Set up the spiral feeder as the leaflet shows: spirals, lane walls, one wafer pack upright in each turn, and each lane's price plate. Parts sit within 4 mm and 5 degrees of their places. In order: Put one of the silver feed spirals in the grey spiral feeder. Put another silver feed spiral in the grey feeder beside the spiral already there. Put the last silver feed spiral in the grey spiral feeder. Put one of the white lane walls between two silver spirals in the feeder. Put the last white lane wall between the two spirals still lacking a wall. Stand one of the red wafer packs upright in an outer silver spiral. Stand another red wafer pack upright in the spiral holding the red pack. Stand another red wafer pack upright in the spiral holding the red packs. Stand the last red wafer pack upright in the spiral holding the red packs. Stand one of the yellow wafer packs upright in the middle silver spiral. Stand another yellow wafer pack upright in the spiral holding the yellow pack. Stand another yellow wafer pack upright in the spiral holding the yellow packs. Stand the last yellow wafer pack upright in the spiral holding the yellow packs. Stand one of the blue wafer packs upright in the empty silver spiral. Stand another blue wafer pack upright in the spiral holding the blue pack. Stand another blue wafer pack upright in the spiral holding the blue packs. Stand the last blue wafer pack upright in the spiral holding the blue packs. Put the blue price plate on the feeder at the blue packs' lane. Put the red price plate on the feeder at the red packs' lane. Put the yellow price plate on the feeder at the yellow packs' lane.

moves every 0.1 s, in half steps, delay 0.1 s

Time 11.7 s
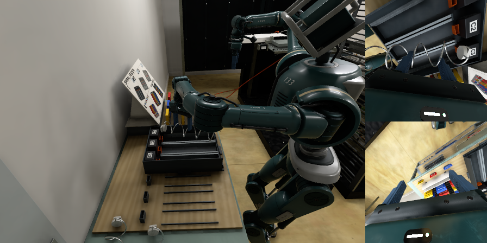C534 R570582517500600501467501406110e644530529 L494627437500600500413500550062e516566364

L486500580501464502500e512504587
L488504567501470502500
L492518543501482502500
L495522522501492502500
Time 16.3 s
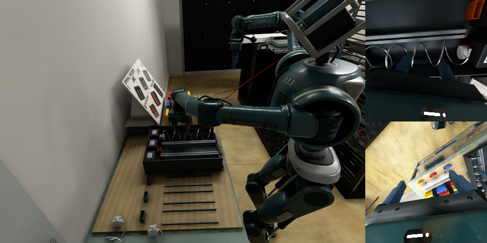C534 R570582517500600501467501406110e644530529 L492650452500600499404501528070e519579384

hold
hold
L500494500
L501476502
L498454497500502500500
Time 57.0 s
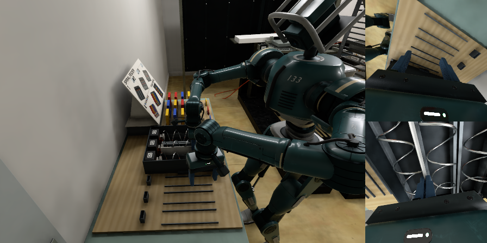C534 R505648419499600501500499600002e522592491 L511632358496600506404498474072e574568311

hold
R500500500
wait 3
R500500500500500500514
R500500500500500500509
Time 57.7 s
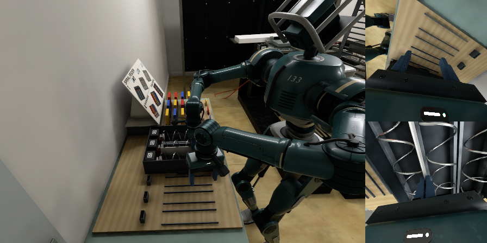C534 R505648419499600501500499600007e522592491 L511632358496600506404498474072e574568311

hold
hold
R500494500
R500476500
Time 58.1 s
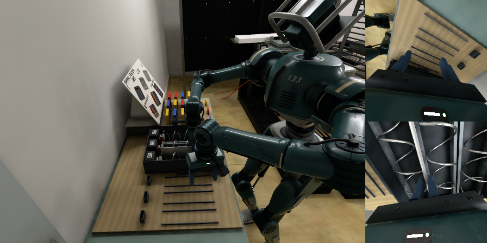C534 R505647419499600501500499600011e522592491 L511632358496600506404498474072e574568311

R499452503
R501426509500496500500
R503422527500490500504
R506450555500478500500
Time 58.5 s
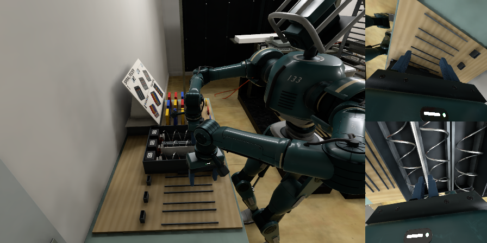C534 R505634421499600501496499600012e521585494 L511632358496600506404498474072e574568311

R508482580499468498500
R510496591499462498500
R510500591499462498500
R510500591499462498500
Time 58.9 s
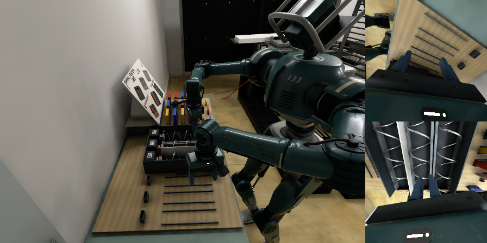C534 R507631440499600499471500596015e526584512 L511632358496600506404498474072e574568311

R510500591501464497500
R509500589502464499503
R509502589500464500500
R509502589499462498500
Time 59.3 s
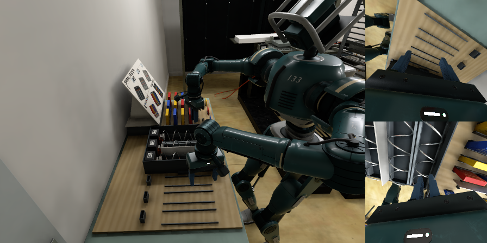C534 R509631459500600499446501584018e535583529 L511633358496600506404498474072e574568311

R509500589499462498500
R509500589500464500500
R510500591502464499500
R510500591501462497500
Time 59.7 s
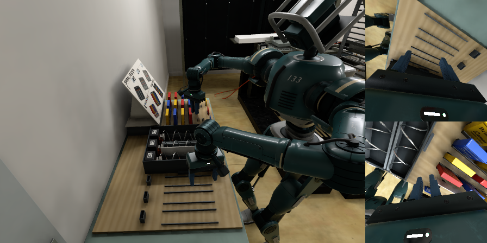C534 R511631479501600499425501566018e549581543 L511632358496600506404498474072e574568311

R508500592499462498503
R509500589500464500500
R509500589500464500497
R509500589500462500500
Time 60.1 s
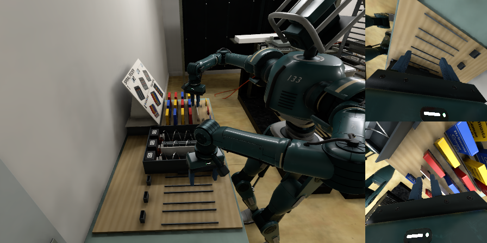C534 R513631498502600499410502543018e563578553 L511632358496600506404498474072e574568311

R509500589502462499500
R510500591501464497500
R508502592499464498500
R509508589500462500500
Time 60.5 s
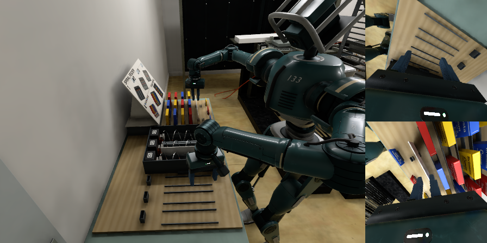C534 R515631518503600499401503517018e576575558 L511632358496600506404498474072e574568311

R508518576500468500500
R504530547502480499500
R504534521502492499500
R502520506
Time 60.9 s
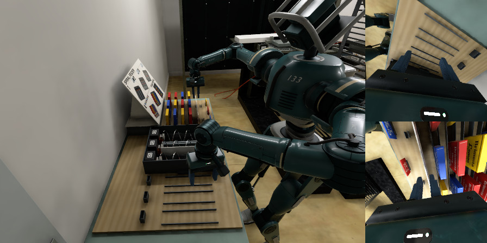C534 R516637529504600500400504501018e581573559 L511632358496600506404498474072e574568311

R500506500500500500500
hold
hold
R500500500
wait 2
R500512500
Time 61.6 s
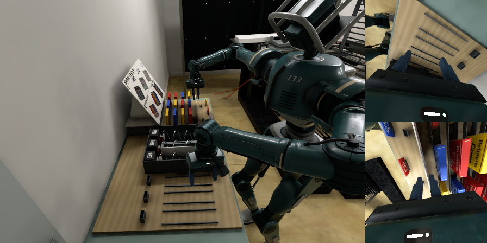C534 R516638529504600500400504501018e581573559 L511632358496600506404498474072e574568311

R502524499499498498500
R502536499
R502540499
R503538501502500499500
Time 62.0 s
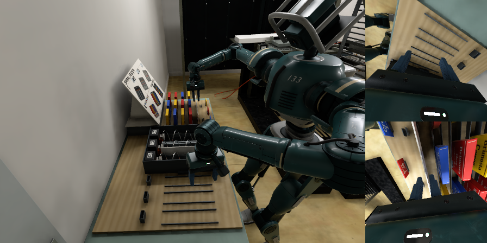C534 R516644529504600499400504500018e580574559 L511632358496600506404498474072e574568311

R501530502
R500516500
R500504500
hold
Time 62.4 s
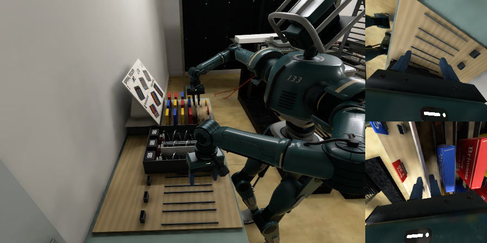C534 R516649529505600500400505500018e579575559 L511632358496600506404498474072e574568311

hold
R500500500500500500482
hold
hold
hold
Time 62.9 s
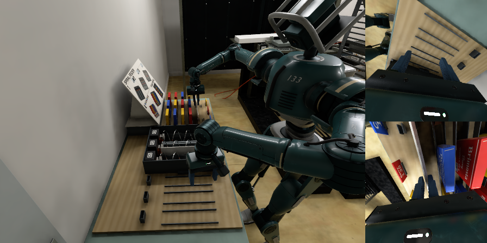C534 R516649529505600500400505500003e579575559 L511632358496600506404498474072e574568311

hold
hold
R500490500
R500470500
R499444498498500501500
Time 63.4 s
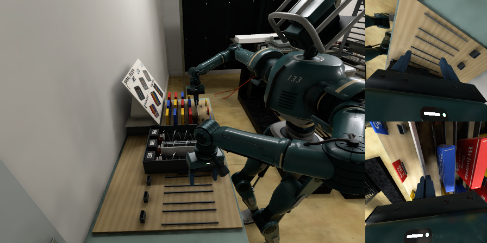C534 R516647529505600500400505500002e580574559 L511632358496600506404498474072e574568311

R500420500499500503500
R500406496502504506500
R498400482500508507500
R495422465500518504500
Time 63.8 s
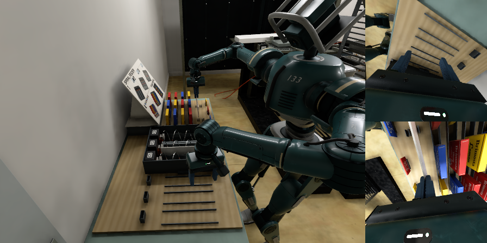C534 R516629528501600500400501502002e583572560 L511632358496600506404498474072e574568311

R493462443501530502500
R490490428500536500500
R490500424498538501500
R491500425498538501500
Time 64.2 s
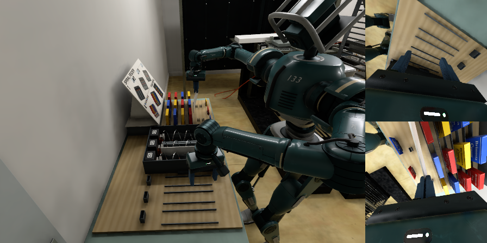C534 R515622516500600500403500524002e575575558 L511633358496600506404498474072e574568311

R491500425500538500500e443508481 Le501500502
R490500424499538498500
R488500425498538501500
R491502425498538501500
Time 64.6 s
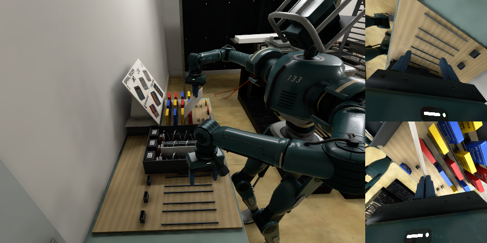C534 R513622499500600500413500550002e562577553 L511632358496600506404498474072e574568311

R491500425500538500500
R491498425499538498500
R491498425500538500500
R491500425500538500500e444502457
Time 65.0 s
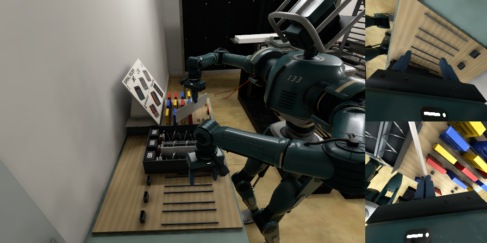C534 R511622483500600500431500573002e549579544 L511633358496600506404498474072e574568311

R491500425498538501500e446502451
R491500425498538501500e448500452
R491502425500538500500
R489498426500540500500
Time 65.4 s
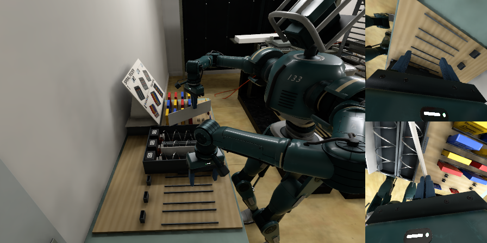C534 R509622467500600500454500589002e538579533 L511633358496600506404498474072e575569311

R491498425500538500500
R491500425498538501500
R491500425498538501500
R491508433500534500500
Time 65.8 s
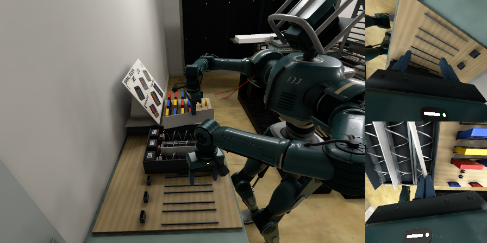C534 R507622451499600500482500598002e529580519 L511632358496600506404498474072e575568311

R494520445500528500500
R495526465498518501500
R499522487498508501500
R501516497
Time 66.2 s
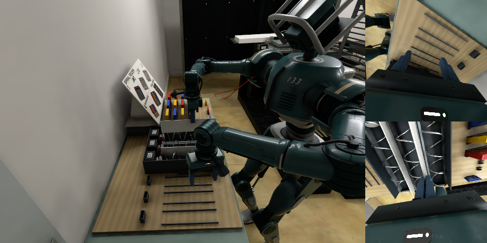C534 R506626441499600500499500600002e525582512 L511633358496600506404498474072e575569311

hold
hold
hold
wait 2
R499512503502500499500
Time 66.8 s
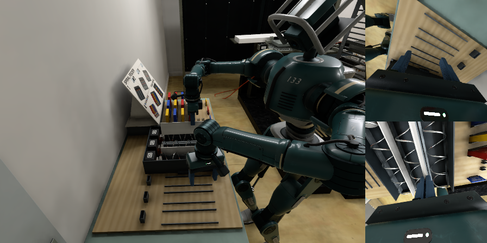C534 R506627441499600499500501600002e526582512 L511632358496600506404498474072e575569311

R499528503
R501544502
R500550500
R501542502
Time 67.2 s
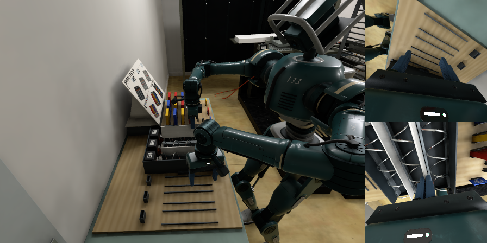C534 R506635441500600500500500600002e526586513 L511632358496600506404498474072e575569311

R500528500
R500514500
hold
hold
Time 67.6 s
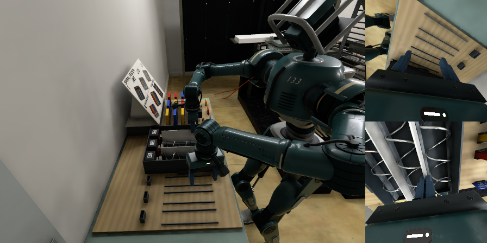C534 R506639441500600500500500600002e526588513 L511632358496600506404498474072e575569311

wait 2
R500502500
R499506498
R499508498
R499510498
R500510500
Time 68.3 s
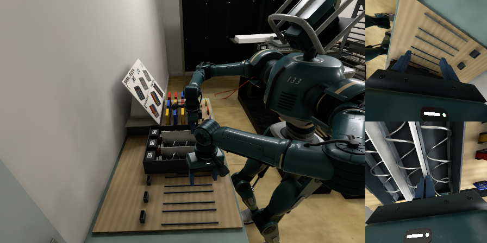C534 R505641441500600500500500600002e526589512 L511632358496600506404498474072e575569311

R500510500
R500510500
R500510500
R500510500
